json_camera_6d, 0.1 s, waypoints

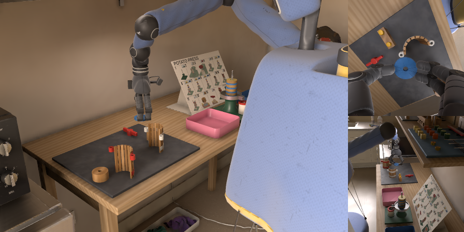R -128 4 1321, -1 93 37, 25 37 -90, 46, tips 0 -37 161, 15 32 160, -15 32 160. Base. Camera 645, 0 -93 -37
{"arm": {"position": [-0.128, 0.004, 1.321], "rotation": [0.967, -0.083, 0.239, 0.253, 0.365, -0.896], "gripper": 0.046, "thumb": [0.000, -0.037, 0.161], "index": [0.015, 0.032, 0.160], "middle": [-0.015, 0.032, 0.160]}, "base": [0.000, 0.000, 0.000]}

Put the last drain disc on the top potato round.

{"arm": {"position": [-0.107, -0.003, 1.329], "rotation": [0.983, -0.071, 0.171, 0.186, 0.368, -0.911], "gripper": 0.033, "thumb": [0.000, -0.031, 0.158], "index": [0.015, 0.029, 0.160], "middle": [-0.015, 0.027, 0.159]}, "base": [0.000, 0.000, 0.001]}
